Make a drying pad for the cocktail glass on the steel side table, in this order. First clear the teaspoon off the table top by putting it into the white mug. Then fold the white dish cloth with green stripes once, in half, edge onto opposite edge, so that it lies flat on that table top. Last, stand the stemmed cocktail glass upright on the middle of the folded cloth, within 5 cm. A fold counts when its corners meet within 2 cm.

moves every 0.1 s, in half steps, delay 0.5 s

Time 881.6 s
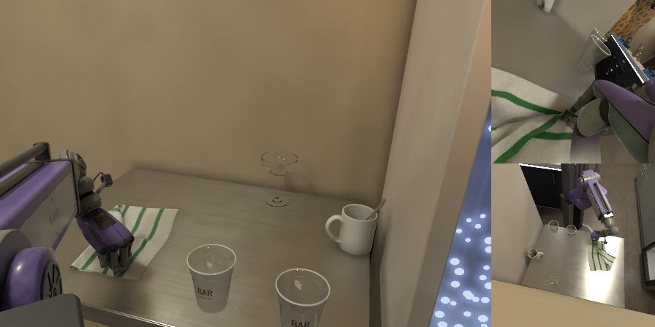C523 R433627412499600501586502449000t516542621i518553620m506535583r492530573l483531564e413572398

Rm500499496
Rm501499496r500500497l500500499
R500496500m501499496
R498484504502502503500m501499496r500501497
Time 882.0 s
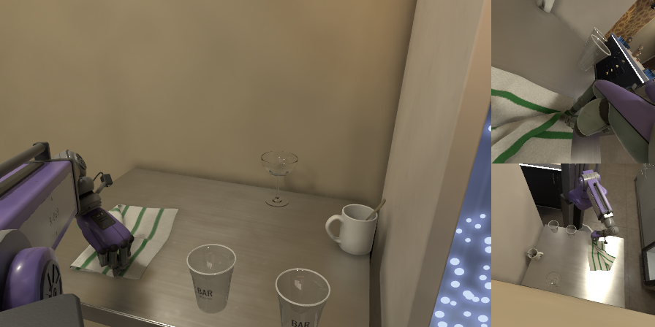C523 R433627412499600501586502449000t515541622i518552620m506535580r492528568l484531558e414572398

R497470510505504506500m500499496
R497454515507508510500m500499496
R495444516507508512500m500499496r499500499
R493436520507510512500m500499496
R491436522507508512500
R493438523509508511500m500499497
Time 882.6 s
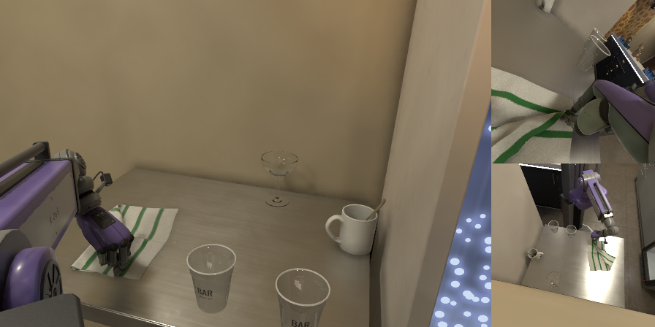C523 R432626412498600502586503449000t515542622i517552620m507535576r492528564l483531556e414570399

R491440522509508511500
R492446519507508510500
R492454516505506509500
R496472511
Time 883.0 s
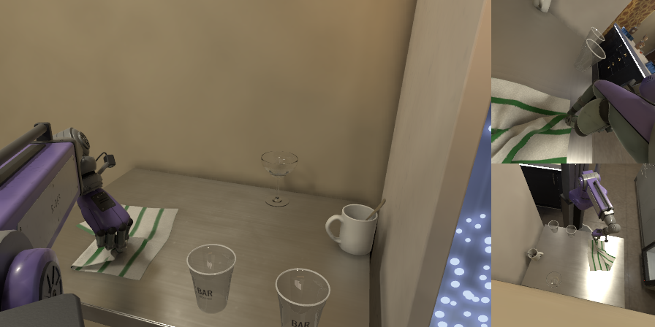C523 R431615416491599507582511444000t514542622i517552620m507534572r492529564l483531556e416559401

R499488506502502503500
hold
hold
hold
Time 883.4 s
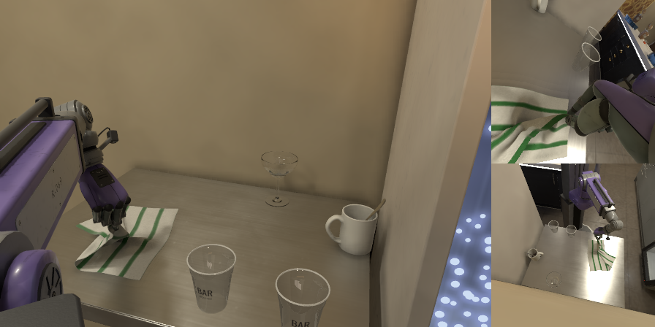C523 R429604420485598512578520441000t514542622i517552620m507533571r492529564l483531556e418550403

hold
hold
hold
hold
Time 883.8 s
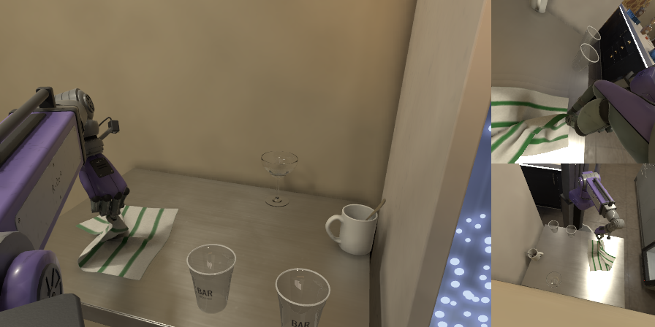C523 R429602421483598514577522440000t514542622i517552620m507533571r492529564l483531556e418548404

hold
R500498500
hold
R503498498
R511502491498502497500
R522508486496504495500
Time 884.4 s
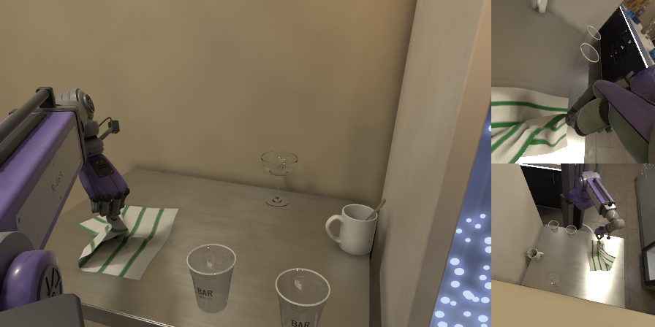C523 R428602421483598514577522440000t514542622i517552620m507533571r492529564l483531556e418548404

R530516480494506495500
R533524477494506495500
R530530477494506492500
R526538478494504492500
R523542480494504492500
R519546483495502494500
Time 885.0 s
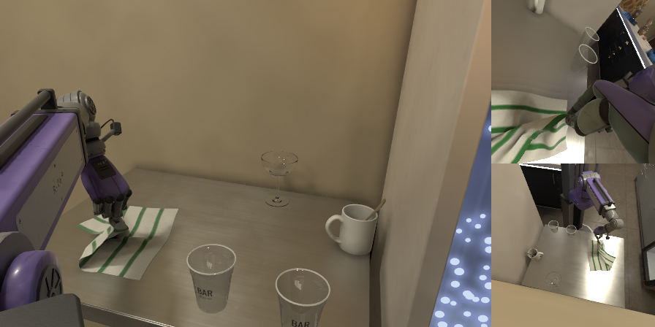C523 R432603419485598512576519438000t514542622i517552620m507533571r492529564l483531556e420550403

R517546487494500492500
R513548487494500492500
R508550491492500493500
R505548494494500492500
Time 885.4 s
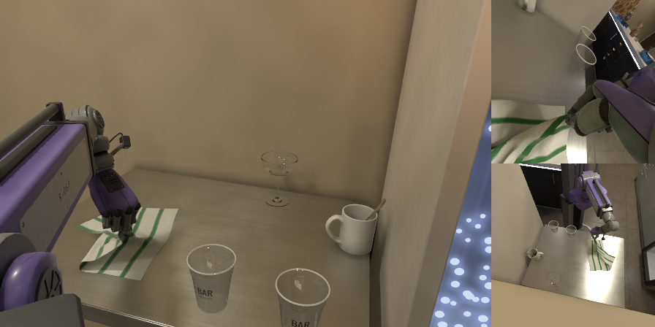C523 R437610415490599508575513435000t514542622i517552620m507533571r492529564l483531556e422556401

R503544498495500494500
R503536498495500494500
R502522499
hold
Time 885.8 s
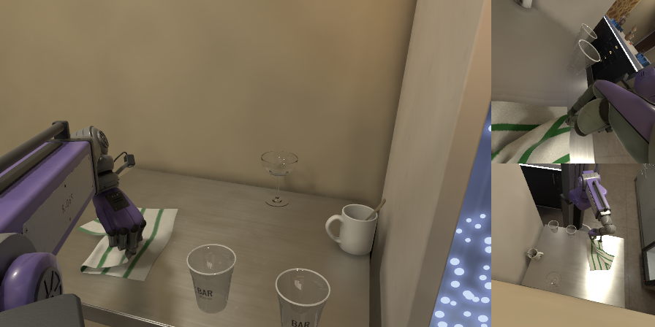C523 R440620412495600504575507435000t514542622i517552620m507533571r492529564l483531556e422565401

hold
hold
hold
hold
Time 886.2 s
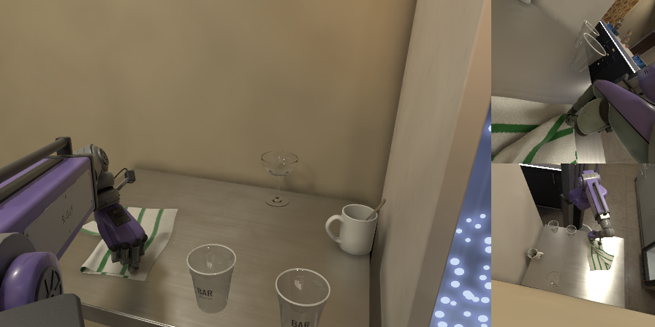C523 R440627412499600501576502435000t514542622i517552620m507533571r492529564l483531556e421572402

hold
R500500500
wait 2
Rt505531482i506471484m500499501r500501500l500500502
Rt503514492i502488495m500500506r500501505l500500505
Rt501493499i499508502m500502512r500501506l500501511
Rt501485500i498516503m500503513r499502512l500501508
Rt501485500i498519503
Rt500489501i498512502m500502506l500501502
Rt500497500i500503500l500501505
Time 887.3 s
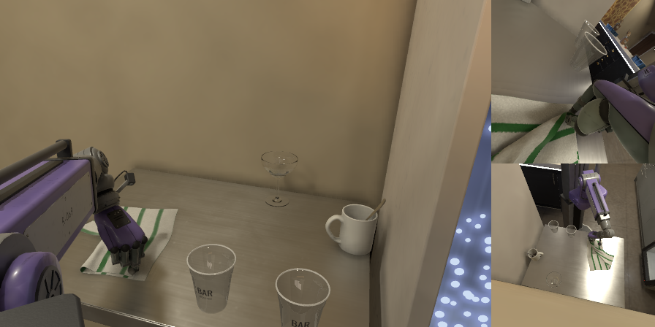C523 R440627412499600501576502435000t514542622i517552620m507533571r492529565l483531557e421572403

Ri500499500
hold
hold
hold
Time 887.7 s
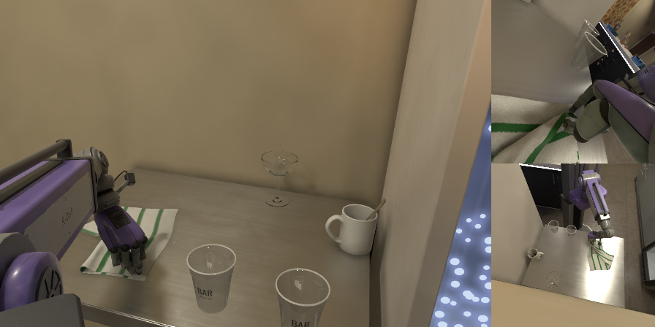C523 R440627412499600501576502435008t515528622i515568623m507536584r491531577l482531566e421572403

R510498487500512500500
R520498477500522500500
R528496468500530500500
R531496468500532500500
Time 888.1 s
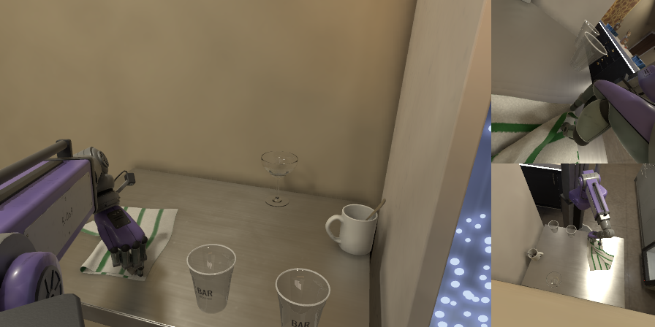C523 R440627412499600501576502435010t515527622i515569623m507536587r491531578l482532570e421572403

R528488474501528502500
R522480483501522502500
R515470496502510503500
R508466507502500503500
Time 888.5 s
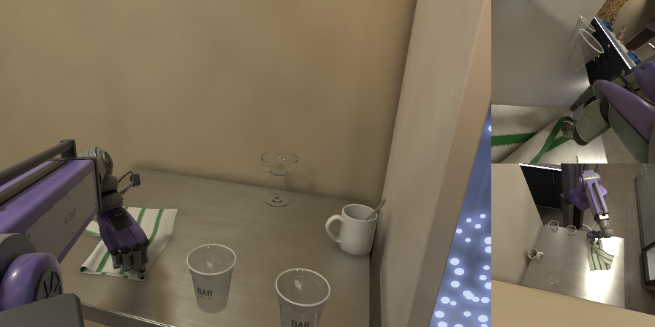C523 R443627409499600501568502427010t515527622i515568623m507536587r491531578l482532570e425572401

R503474508
hold
hold
hold
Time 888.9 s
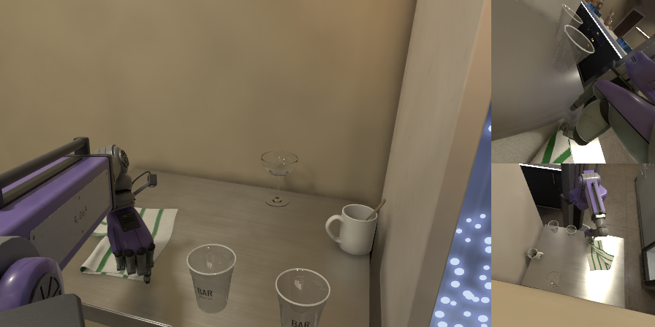C523 R447624405498600503556503417010t515527622i515568623m507536587r491531578l482532570e431569400

R493488513502492499500t500497500i500503500
R482480529502482499500t500493500i500506500
R469482542502472499500t500491500i500508500
R458492547502466499500
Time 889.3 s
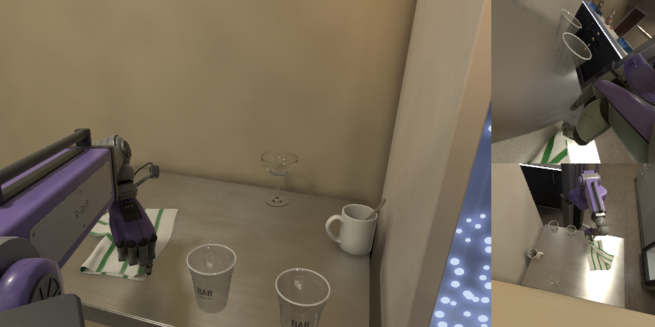C523 R448620406497600503557504418010t515527622i515568623m507536587r491531578l482532570e431566400

R452498549502462499500t500497500
R451500551500460500500
R451500551500458500500
R452500552500458500500
R449498552502458499500
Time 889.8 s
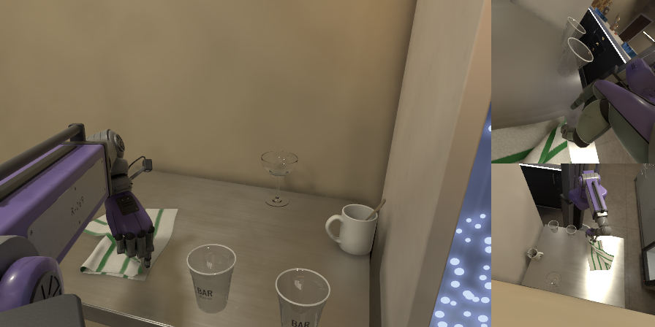C523 R444618412497600504567504426020t515520622i515575623m507536587r491531578l482532570e425564404

R449498552502460499500
R449498552500460500500
R452500552500460500500
R452500552501458502500
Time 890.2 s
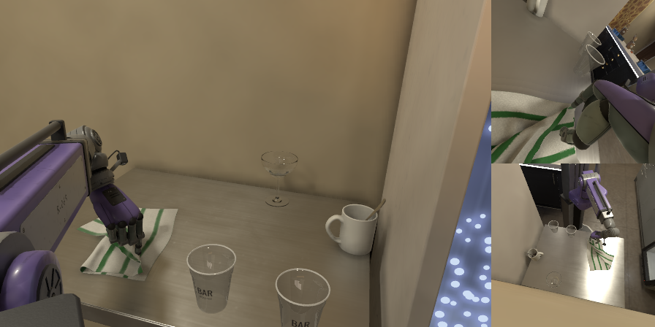C523 R434618421497600502584504446023t515518622i515577623m507536587r491531578l482532570e414564408

R451498551503458500500
R451498551502460499500
R451498551502460499500
R452498552500460500500
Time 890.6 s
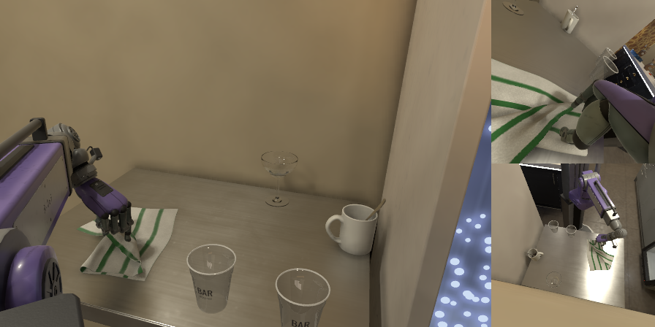C523 R425618431497600501595503470023t515518622i515577623m507536587r491531578l482532570e404565412

R452498552501458502500
R454498548501460502500
R457498543501464502500
R465498537500470500500
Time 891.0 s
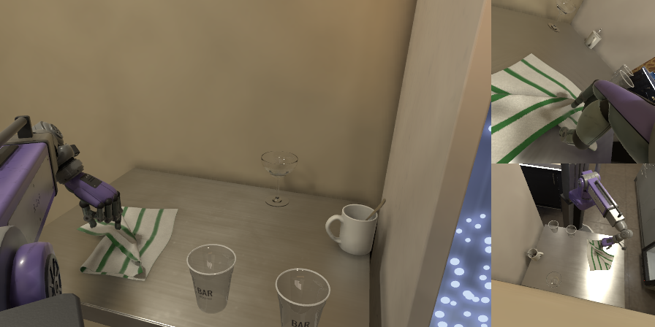C523 R415618441498600501600502497023t515518622i515577623m507536587r491531578l482532570e396565415

R473498531502476499500
R485498517
R495498506501494502500
hold
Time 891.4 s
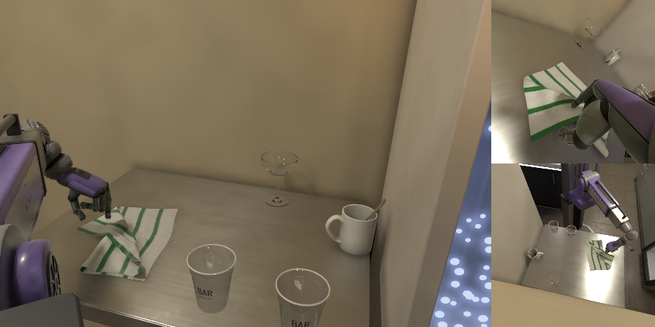C523 R406618451497600499597503523023t515518622i515577623m507536587r491531578l482532570e390565418

hold
hold
hold
R503514498501504502500
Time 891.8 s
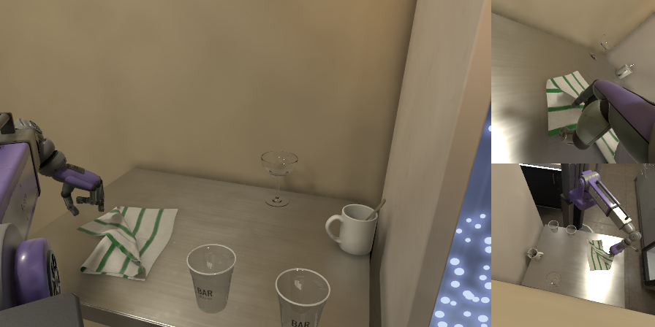C523 R401618456498600499593502536023t515518622i515577623m507536587r491531578l482532570e387565420

R503528498500508503500
R503540498500508503500
R504540499498506501500
R504534499
R502528499500502500500
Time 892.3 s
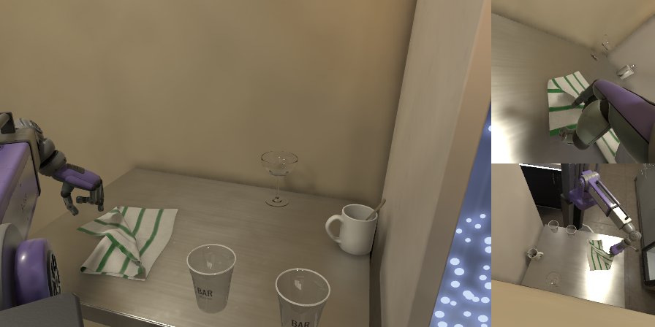C523 R401618456498600499593503536023t515518622i515577623m507536587r491531578l482532570e388565420

R502516499
hold
hold
hold
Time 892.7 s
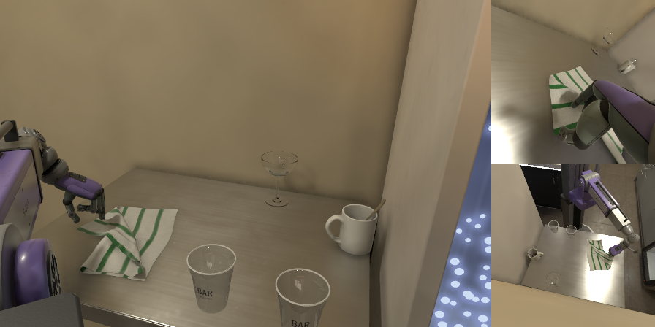C523 R401625456496600499595504531023t515518622i515577623m507536587r491531578l482532570e388571421

R502500499
R502502499
R502504499
R502506499
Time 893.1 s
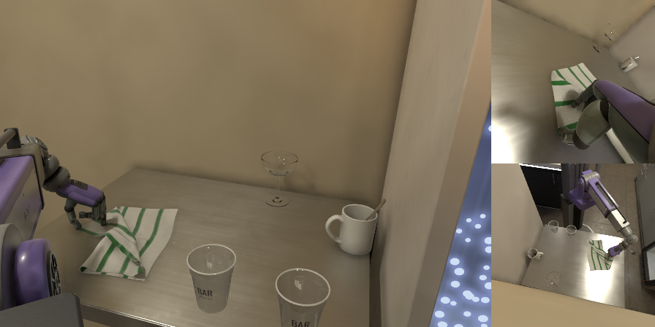C523 R401628456496600499595504531023t515518622i515577623m507536587r491531578l482532570e388573421

hold
Ri499501500
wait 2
Rt500504500i500496500
Rt500508500i500493500
Rt500510500i501489500
Rt500511500i501487499
Rt500510500i501490499
Rt500510500
Rt500502500
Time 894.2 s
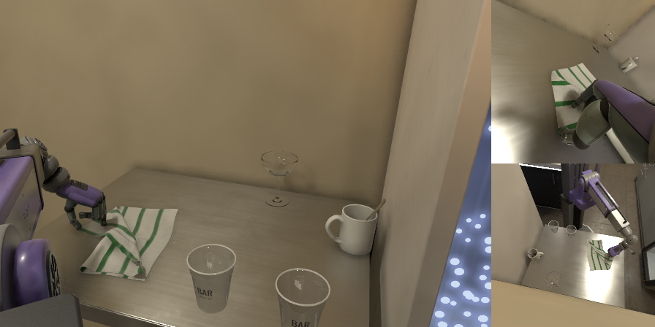C523 R402628456497600500595503531019t515521622i515575623m507536587r491531578l482532570e388573421

Rt500503500
Rt500502500
R500504500
hold
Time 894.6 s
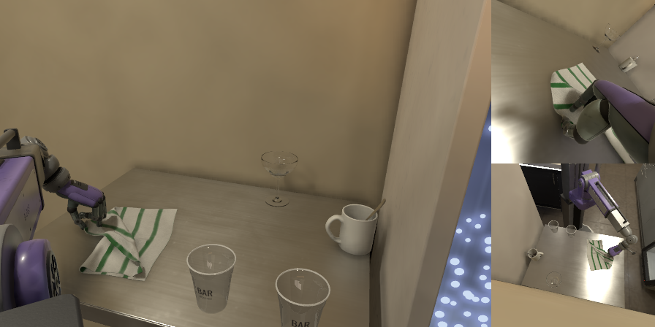C523 R401628455496600499595504531003t515532622i516564622m507536587r491531578l482532570e388573421

hold
R502506499t501505498i500497499m500500499r500500499
Rt502513495i502489498m500498496r500499496l501499497
Rt503518492i503483495l501499496
R500504500m500498496r500499496l502499496
Rt501517494i502485495m500498496r500499496l502500496
Rt501515494i502486495m500498496r500499496l501500496
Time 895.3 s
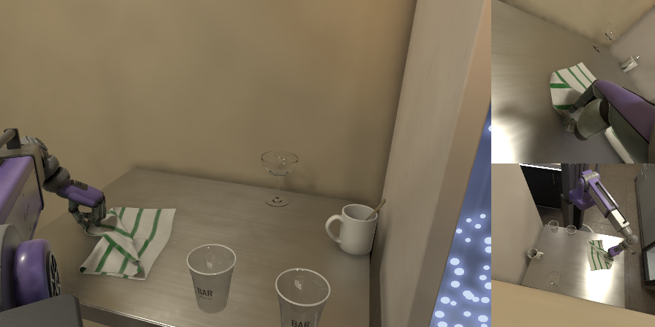C523 R401628455496600499595504531000t515536621i516563622m507536587r491531578l482532570e388573421

Rt501515494m500498496r500499496l501499496
Rt501513496i502488496m500498496r500499496l500499496
Rt500509498i501492498m500498496r500499496l500500496
Rt500507498i501493498m500499496r500499496
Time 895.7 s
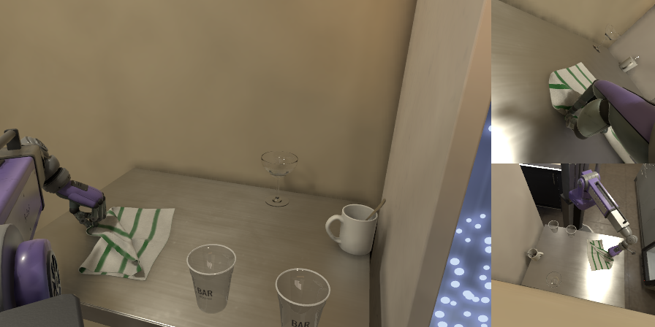C523 R401629455496600499595504531000t516543619i517557621m507536584r491530575l483531566e388574421

Rt501511496i502489497r500499496
Rt502518492i503481493m501499496r500500496
Rm501499496
Rt502518492m500499496r500500497l501500500
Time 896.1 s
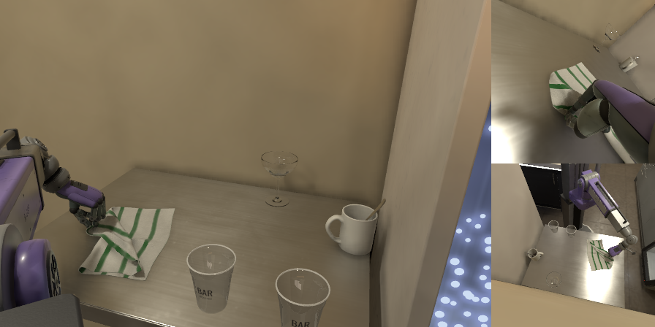C523 R401628455496600499595504531000t516543620i516558621m506535582r491529570l484530560e388574421

Rt502518492m500499496r500500497
Rm500499496
Rm500499496
R503502500m500499496
R506492501m500499496
R510480500m501499496
R518462501500498500500
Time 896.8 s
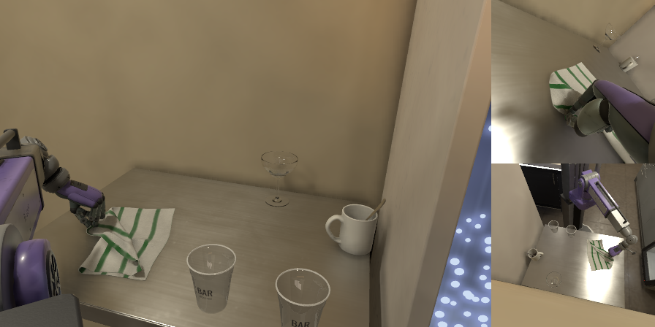C523 R401628455496600499595504531000t516545620i516559622m506535577r492528565l484531557e388574421

R524450502498496501500m501499497
R535446506498490504500m500499498
R543448510498484507500
R554454514496480508500m500499498
R559458518496478508500
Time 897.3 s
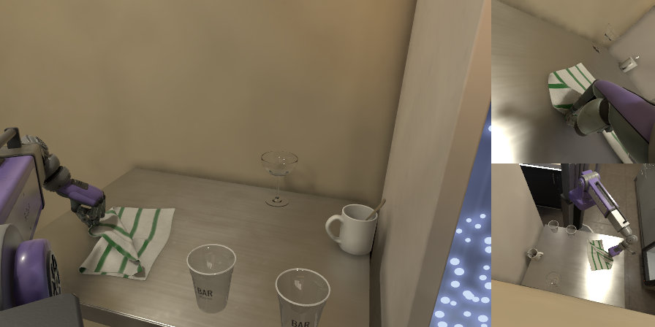C523 R402626456496600499595504531000t515545620i516559622m507534573r492528565l484531557e389571421

R561468521496478508500
R564472524496480508500
R564482527495482506500
R560488529496482505500
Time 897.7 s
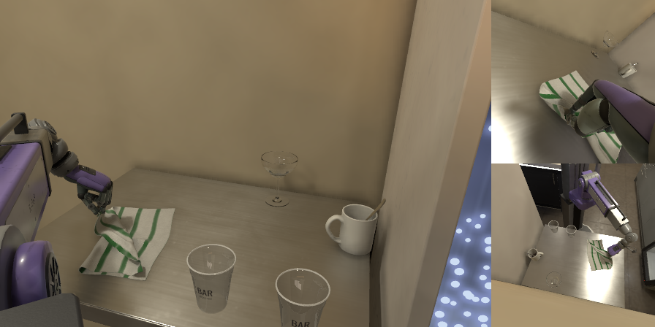C523 R409617457493600497592507538000t516545620i516559622m507534571r492528565l484531557e398562421

R554494527498486504500
R543496523498488504500
R527498512500494503500
hold
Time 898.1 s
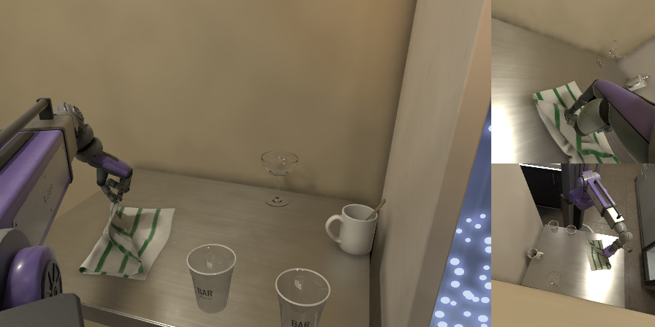C523 R420611461489599493586514550000t516545620i516559622m507533571r492528565l484531557e411556424

hold
hold
hold
hold
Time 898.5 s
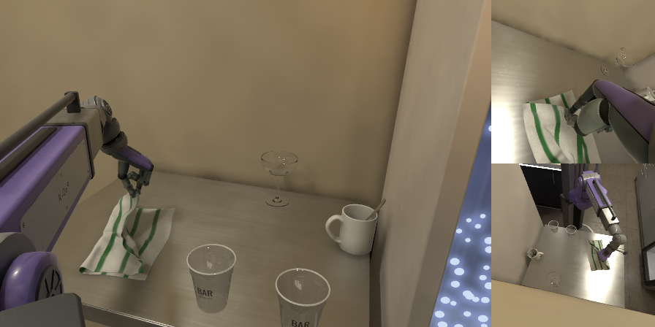C523 R429610466486598489580517557000t516545620i516559622m507533571r492528565l484531557e420555428

hold
hold
R503490498
R508484497
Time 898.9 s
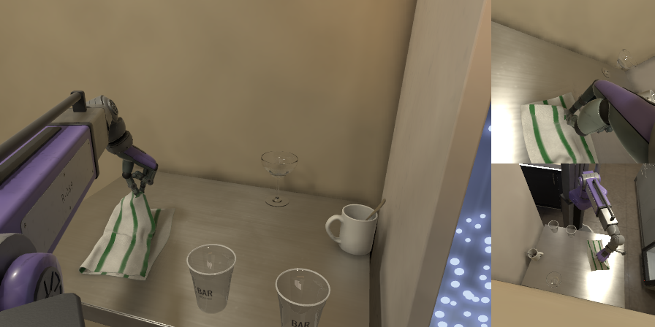C523 R430610466486598490580517558000t516545620i516559622m507533571r492528565l484531557e420555428

R509478495
R508480497
R505486496
hold
hold
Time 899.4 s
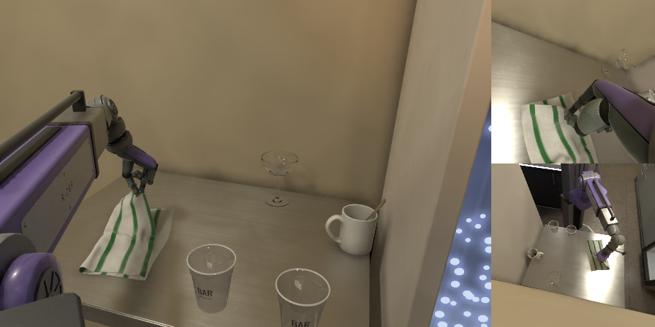C523 R430608466486599490580517557000t516545620i516559622m507533571r492528565l484531557e420554427

hold
hold
hold
hold
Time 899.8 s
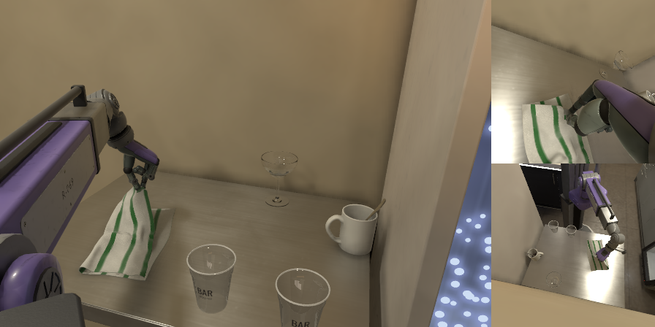C523 R431606466486599490580517557000t516545620i516559622m507533571r492528565l484531557e421552427

hold
R511506504502498499500
R521516511
R531528517502498496500
R532538518502498496500
R528546516504496495500
R522548516505496496500
R517552512505498496500
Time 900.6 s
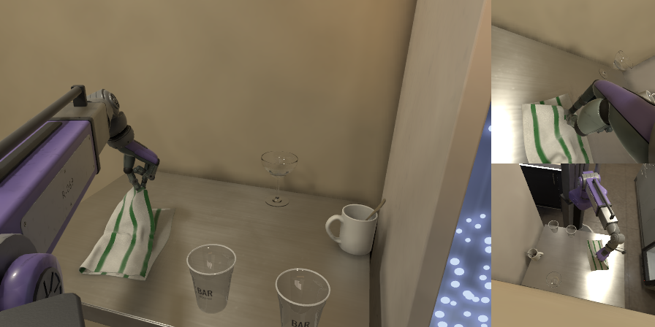C523 R432607466487599490580517558000t516545620i516559622m507533571r492528565l484531557e422554428

R515552509503498498500
R512548506503498498500
R508538504
R504522502
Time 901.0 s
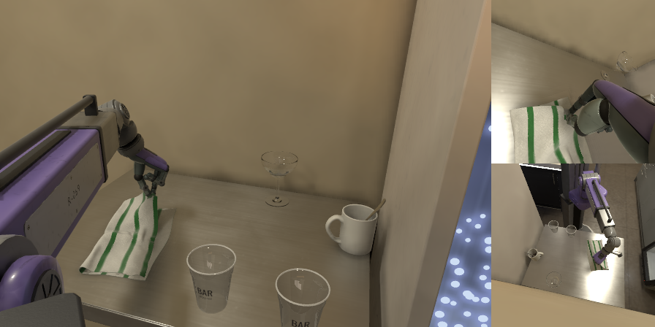C523 R438614470489599491579514560000t516545620i516559622m507533571r492528565l484531557e426561430

R500508500502500499500
R500500500
hold
hold
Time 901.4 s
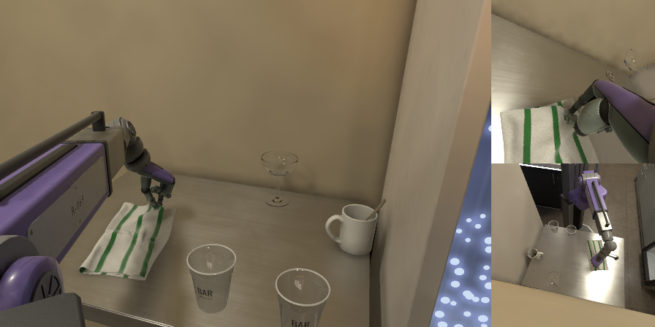C523 R440624472491599493578511561000t516545620i516559622m507533571r492528565l484531557e427569431

R498486497498504501500
R492472493497506502500
R485456491498510504500
R483448491498510504500
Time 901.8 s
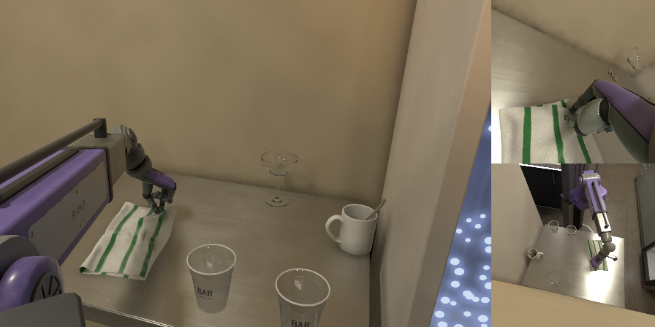C523 R440626472492599494578510561000t516545620i516559622m507533571r492528565l484531557e427570431

R483446488496510505500
R484446489495510504500
R486446488
R487446487498504501500
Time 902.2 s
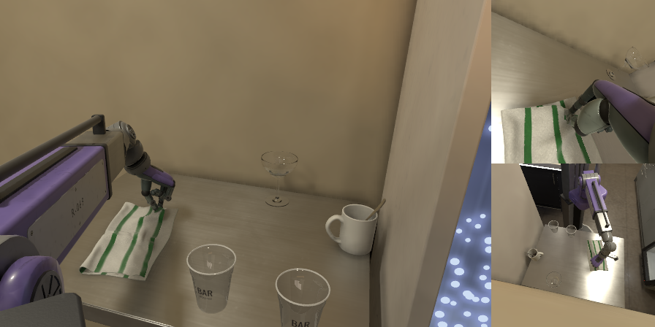C523 R439622471490599493580512558000t516545620i516559622m507533571r492528565l484531557e426566431

R492452486
R493460488
R497474492
hold
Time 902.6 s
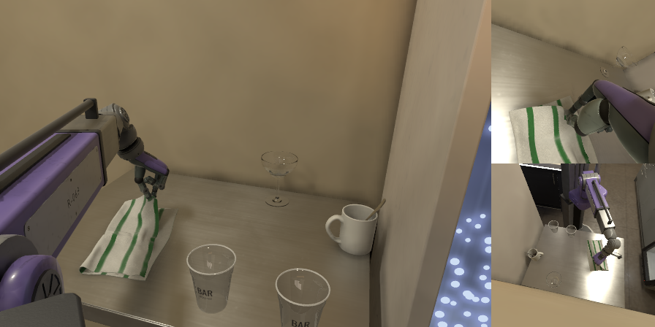C523 R436612470487599492583515553000t516545620i516559622m507533571r492528565l484531557e423557431

hold
hold
hold
R511506501
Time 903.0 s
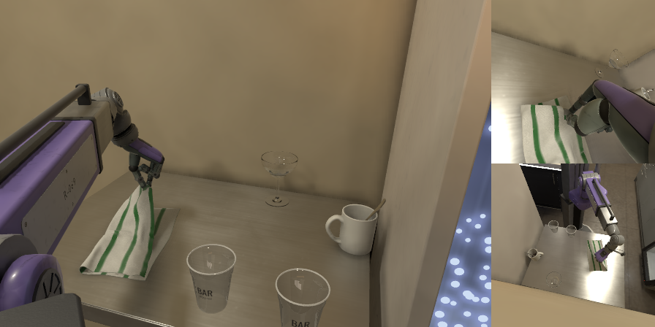C523 R434604467487599491584515553000t516545620i516559622m507533571r492528565l484531557e422551429

R522514506502500499500
R531526511
R531532511503500498500
R530538512
R526540511503498498500
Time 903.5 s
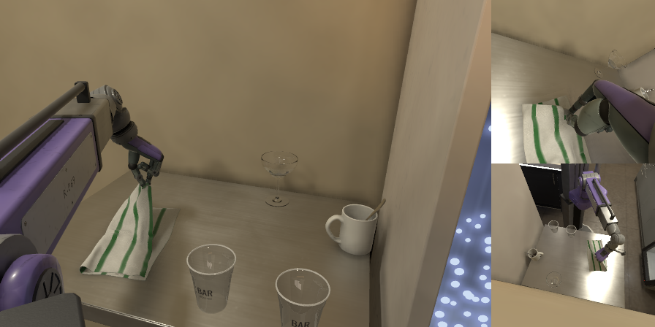C523 R435605468487599491584516553000t516545620i516559622m507533571r492528565l484531557e422551429

R520544510503498498500
R516546508
R510548507502500496500
R509546505
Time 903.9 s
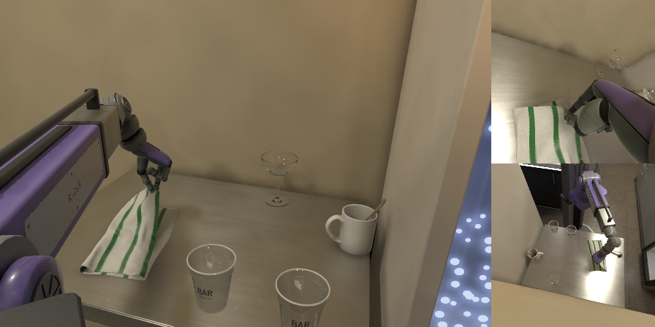C523 R440610470488599492584514553000t516545620i516559622m507533571r492528565l484531557e427556431

R506542505
R505534504502500499500
R504520502
R502508499
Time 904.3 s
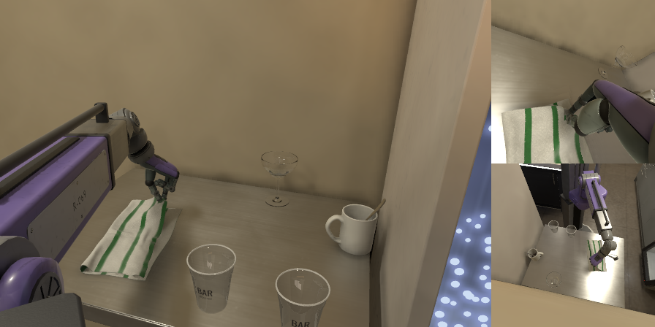C523 R443619472490599494584512554000t516545620i516559622m507533571r492528565l484531557e429564432

hold
hold
hold
Rt502514493i503482494m500499501r500501499
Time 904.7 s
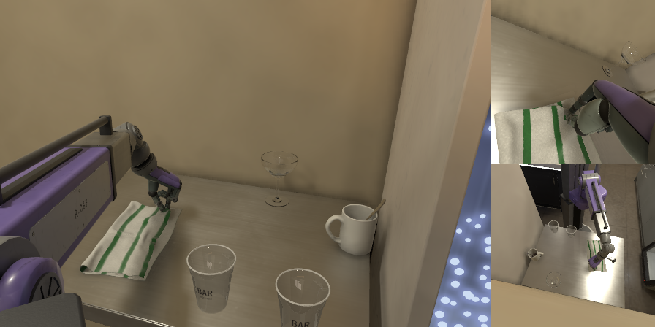C523 R444626473491599494584511554000t516545620i516559622m507533571r492528565l484531557e429570433

Rt500502498i501493498m500500506r500500503l500500505
Rt499487501i499505501m499502512r500502509l499501511
Rt499482501i498509501m499503514l499501509
Rt499482502i498511502
Rt500491501i499506501m500502506r499501503l500501502
Rr499501503l500501502
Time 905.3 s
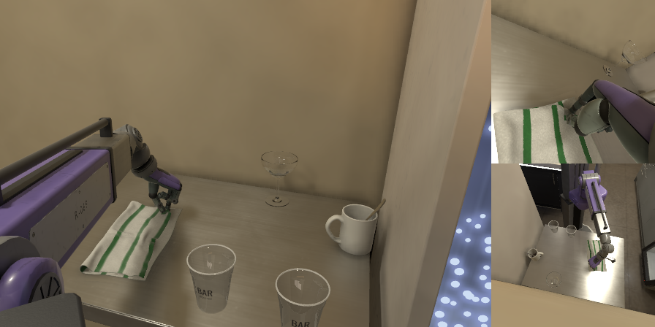C523 R444626473491599494584511554000t516545620i516559622m507533572r492529566l484531557e429570433

Rl500501502
Rl500501502
Rr500500501l500500502
hold
